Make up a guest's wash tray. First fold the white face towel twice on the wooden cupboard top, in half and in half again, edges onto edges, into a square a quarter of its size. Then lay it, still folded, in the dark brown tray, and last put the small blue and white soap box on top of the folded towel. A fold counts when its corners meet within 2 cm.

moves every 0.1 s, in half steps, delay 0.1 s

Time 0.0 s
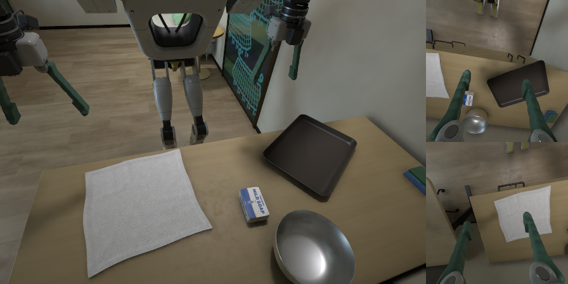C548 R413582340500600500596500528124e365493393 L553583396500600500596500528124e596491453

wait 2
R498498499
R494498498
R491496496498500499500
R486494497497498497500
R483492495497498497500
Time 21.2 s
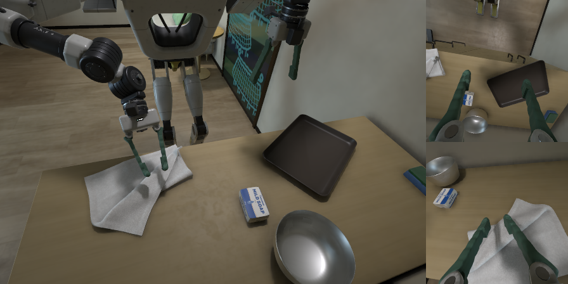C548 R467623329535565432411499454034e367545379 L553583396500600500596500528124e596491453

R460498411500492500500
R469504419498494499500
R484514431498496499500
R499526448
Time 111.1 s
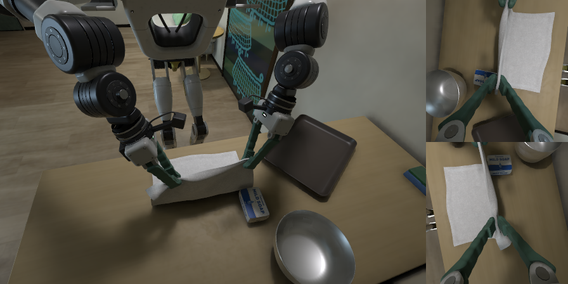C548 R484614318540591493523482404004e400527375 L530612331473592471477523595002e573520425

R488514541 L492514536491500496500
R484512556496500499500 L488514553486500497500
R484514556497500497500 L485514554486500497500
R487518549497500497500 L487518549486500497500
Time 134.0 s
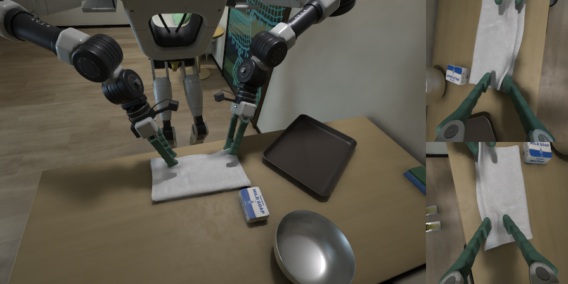C548 R476631351543588481522469407030e374538377 L523631362480582446481550584030e595529436

R513450510503514499500 L519440518503488503500e512452520
R523472502506526496500 L539452515505478509504
R529486496507532494500 L555462513506472511500
R533494493506536496500 L563470514506468511505
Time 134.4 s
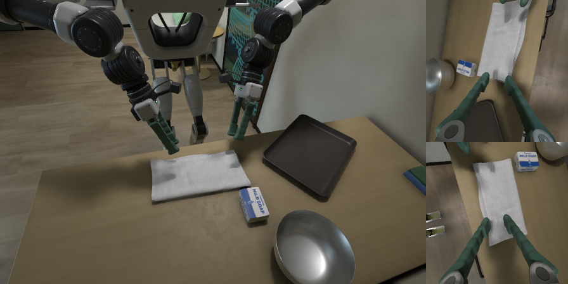C548 R479620353542588478512471405033e375532377 L527618366482582446472549583040e599519441

R535494492506536496500 L565470515505466510500
R536496495507536494503e548494493 L565470515506466511500
R534496496505536493500 L563470514506468511500e524478537
R534496494504536495500 L563472514506468511500e522478537
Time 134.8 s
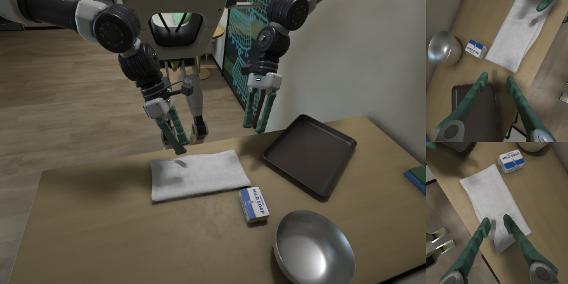C548 R486619352539588472484476404033e385531376 L541611370489583446447541574045e607516450

R534496494507536494500 L563472514506466511500e522482537
R534498494507536494500 L560476511505466510500
R534502496506534496500 L548486510505466510500
R536500495504534495500 L534488507506466511500
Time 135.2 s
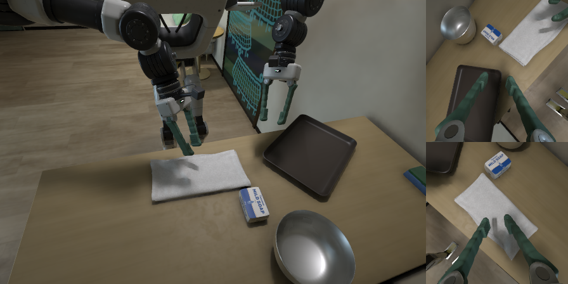C548 R494618350534587466457482411036e396532375 L555605372495585447427533560045e612513458

R540506496505536493500 L528492506506468511500
R546510497507536494500 L526494504506468511500
R550512498506536496500 L526494504506466511500
R550512498504536495500 L526494506505466510500
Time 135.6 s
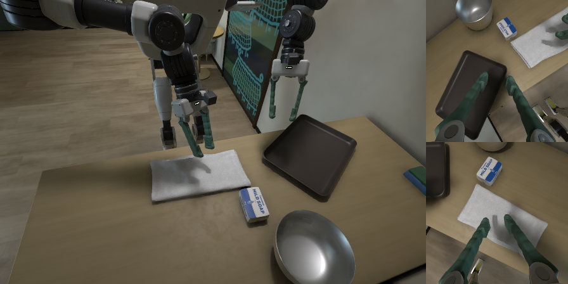C548 R503619349528588462434488426036e411533376 L562603374500587451411523540045e613512460

R550516498504536495500 L528494506505466510500e496488500
R549518500505536493500 L528494506506468511500
R549516500505536493500 L526492506506468511500
R549516500504534495500 L528494506506466511500
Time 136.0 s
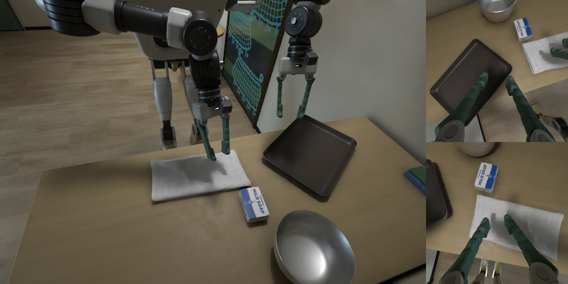C548 R514623349520589459416494446036e428537380 L568602375505589455402513517045e613510460

R545516500504530495500 L526494504505466510500
R539514500504526495500 L526496506505468510500
R522508500503516497500 L526496506506468511500
L526494506505470510500
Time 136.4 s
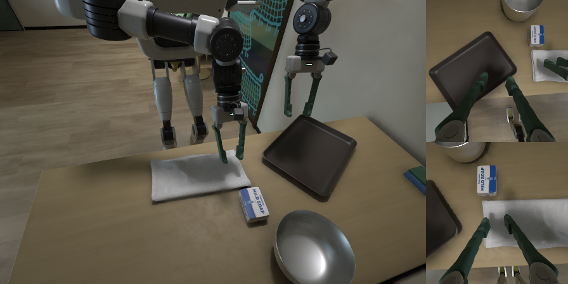C548 R524626349514590458405500468036e444540386 L574600376508591460400505491045e613510461

R498500499498500499500 L516496504502482505500
L504498501501494503500
R500500500
hold
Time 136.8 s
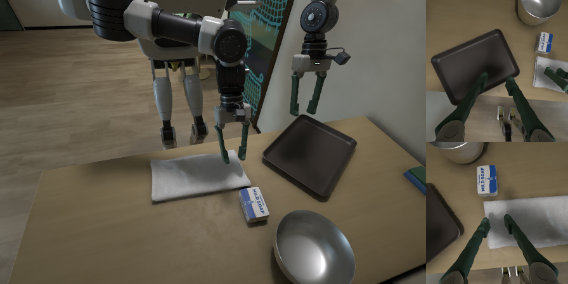C548 R525626349513590458405500470036e445541387 L578599377508593464403500477045e614510461

R502504501
R504520501500502500500
R507536503e510536508
R509542504500502500500e515548510
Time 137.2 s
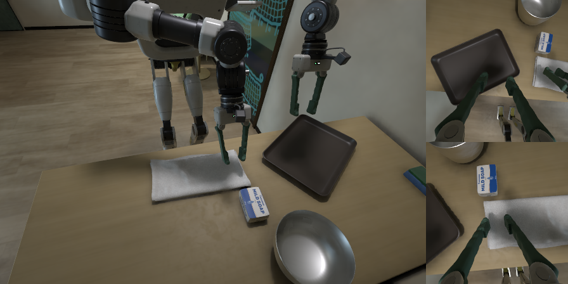C548 R525628349513590458404500471036e446542387 L578599377508593464403500477045e614510461

R509540504e515538510
R506532502500502500500e506528507
R502520501e500522504
R499518502
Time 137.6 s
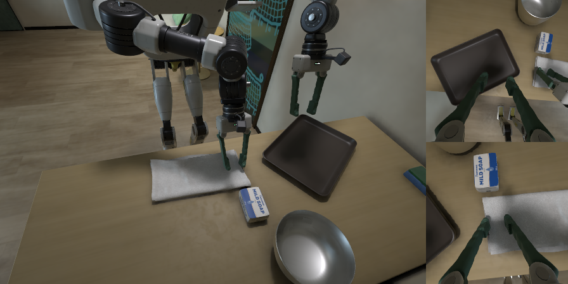C548 R527637349512590458404500472036e448550390 L578600377508593464403500477045e613510461

R500516500
R500512500
hold
hold
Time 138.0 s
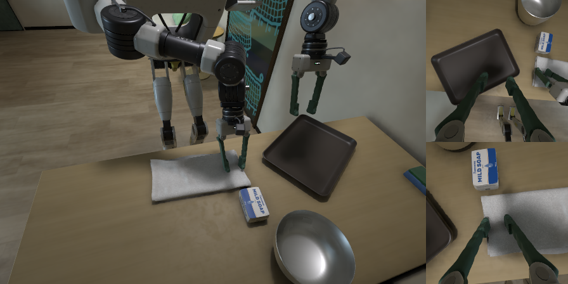C548 R527639349512590458404500472035e448552390 L578599377508593464403500477045e614510461

R500506500500498500494
R498506499
R494506498500500500490
R493508497
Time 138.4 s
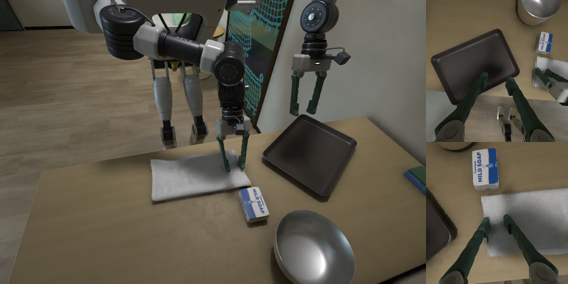C548 R527639349513590458404500472029e447553390 L578599377508593464403500477045e614510461

R493506497502500501490
R491506496
R493506497500500500492
R493506497
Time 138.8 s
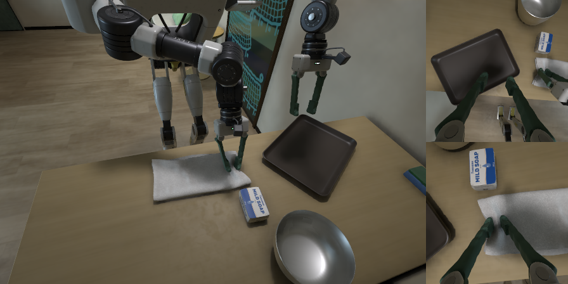C548 R525639349512590458404500472014e446553389 L578599377508593464403500477045e613510461

R493508497500500500496
R493508497
R492508499
R490508498
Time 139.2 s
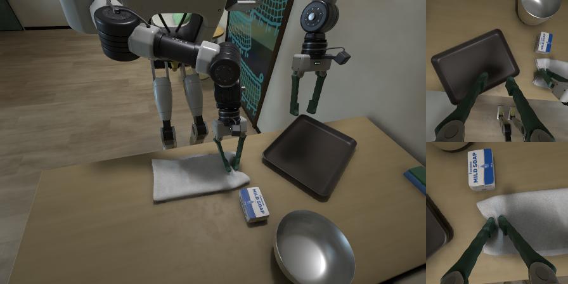C548 R524640349513590458404500472008e445553388 L578599377508593464403500477045e614510461

R489508496
R491510496
R493510497
hold
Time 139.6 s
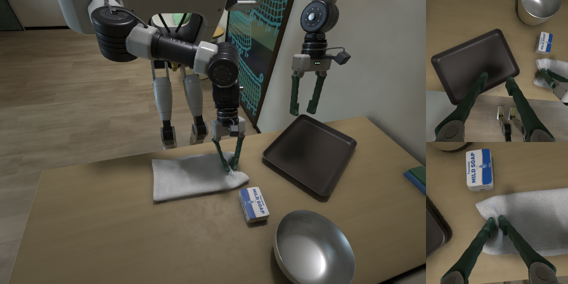C548 R523640348513590458404501472008e443553387 L578599377508593464403500477045e614510461

hold
R493478497503500493500
R485454494506500485500
R474434490507500477500
R462422492509500471500 L498500499
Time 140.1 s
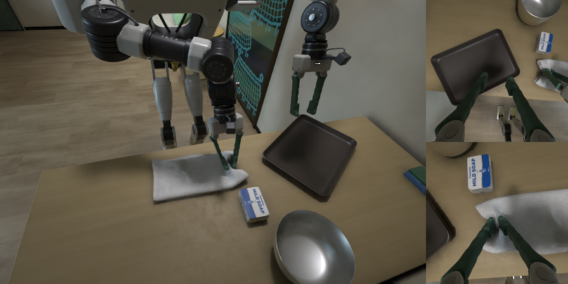C548 R522635348518590459404507472007e437551384 L578600377508593464403500477045e614510461

R451420489510502469500
R441428486511502468500
R429442483511500468500 L500500500
R422456480510500469500
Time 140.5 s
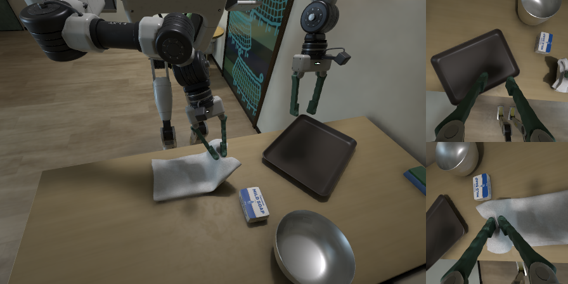C548 R511618346538585464408530474007e410550376 L578600377508593464403499477045e614510461

R427474482508502473500
R443486486507500477500
R468496494505500487500
hold
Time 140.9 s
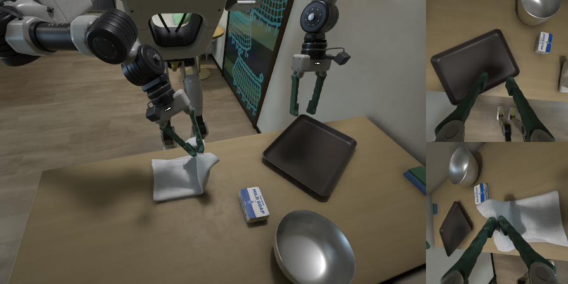C548 R496612342554578468416549477007e382555377 L577599377508593464403500477045e614510461

R501500498
hold
hold
R499500502
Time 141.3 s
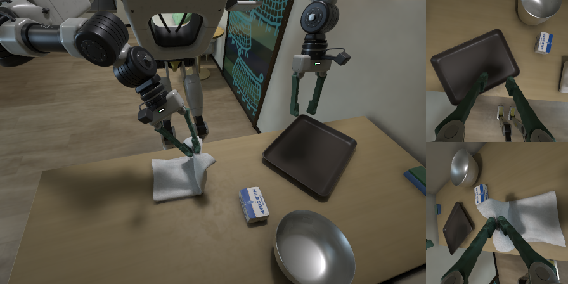C548 R495612342555577469417550478007e379555378 L578600377508593464403500477045e613510461

L500500500
hold
hold
R478512496503500486500
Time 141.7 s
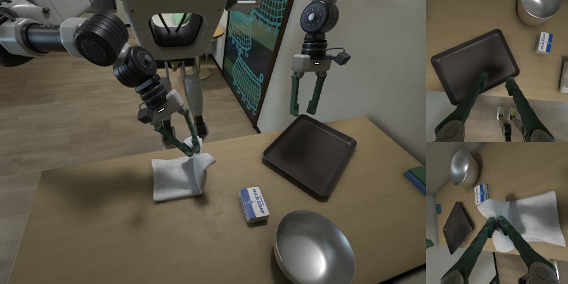C548 R495612342555577469417550477007e379555378 L578600377508593464403500477045e613510461

R454524493508502475500
R440540489508502469500e389556547
R442554488509502465500
R452568490509502465500
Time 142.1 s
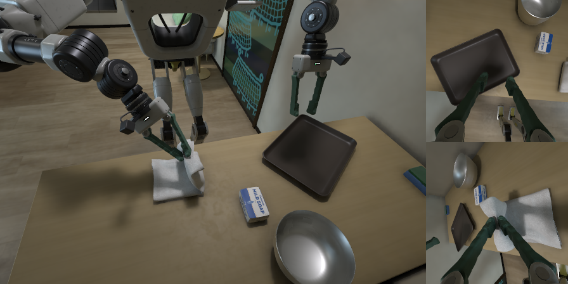C548 R487617341566570471425563481007e364563384 L578600377508593464403500477045e614510461

R463572490508502469500
R477564493506502474500
R488548497504500480500
R494526500
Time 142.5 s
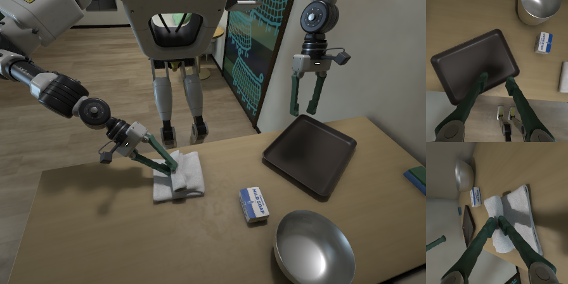C548 R479631339579555474441579486007e351576395 L578600377508593464403500477045e613510461

hold
hold
R501502503500502500500
hold
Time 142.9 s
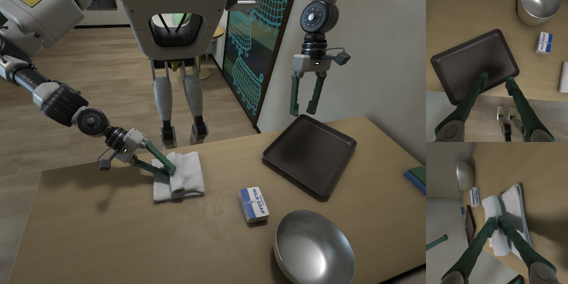C548 R478634339582552475444582486007e350579397 L578600377508593464403500477045e613510461

R500500500
hold
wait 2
R500500500500500500514
R500498500
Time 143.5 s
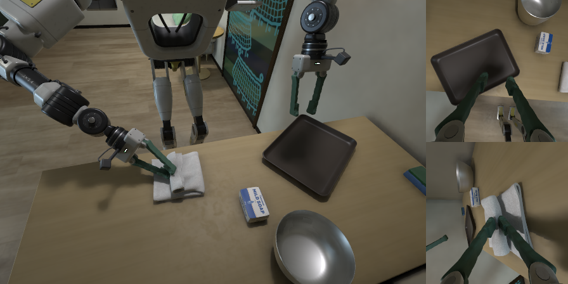C548 R478634339582552474444582487007e350579397 L578600377508593464403500477045e613510461

R490490503
R481480505 L496500499
R476474508 L480504492
R471472508 L458508481499500502500
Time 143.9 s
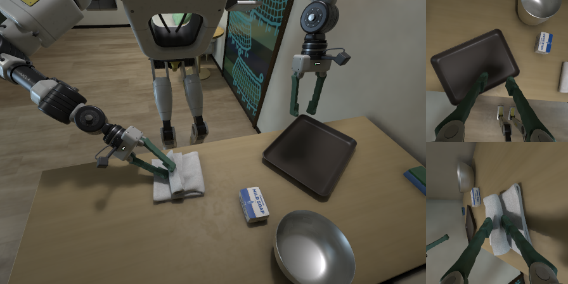C548 R476632340582552474444582487022e348578398 L577600377508593464403500477045e613510461

R464468510 L436512471499500504500
R456462509499498502517 L421516465499500504500
R440458506500498506500 L412516461499500504500e449502439
R426456503497498512534 L411516459498500506500e444504440
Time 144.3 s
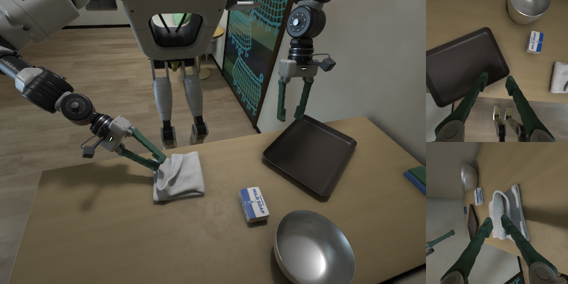C548 R468625342581552474444581486022e340573401 L564602371506593463403497477045e606511451

R418454500497500514500 L410518461498500506500e446508445
R418456500498500516527 L411516459498500506500e440510444
R419458498498498516500 L413516459498500506500e441512449
R422460497497498514500 L412518461498500506500e439514453
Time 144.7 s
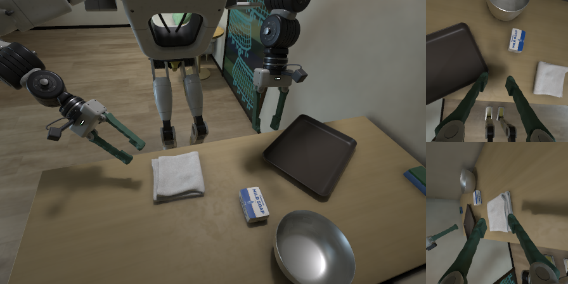C548 R450615342576559473436575485059e330561406 L544606362503593463403493477045e593512438

R436468499497500512500 L410518461498500506500
R454478501499500508500 L411516459498500506500
R477488499500500504500 L413518459498500506500
L418526464498500506500
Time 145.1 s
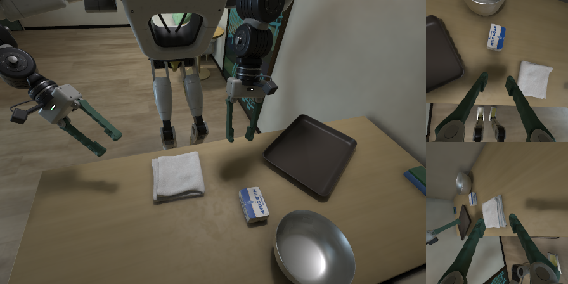C548 R436608342570565471430569483060e323554411 L524610354499592462403489477045e578516428

R501500498 L427530467
L438532472
L444534474e442522479
L446536474e445522481
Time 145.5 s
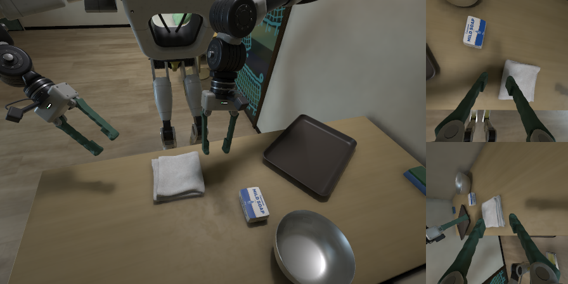C548 R435607342570566472429568484060e323553411 L508616346497592462404487477045e563522421

Re501496498 L452534479e452524486
L463528485
L481508488
L496512500
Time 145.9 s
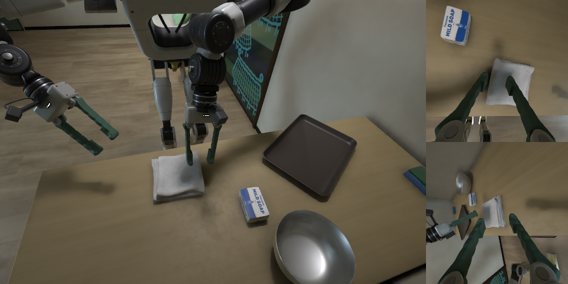C548 R435606342570565471429569483060e323552411 L497623341497592461404487477045e552527418

hold
hold
R519508495499498513494 L518482509
R540518490499498525487 L538466517
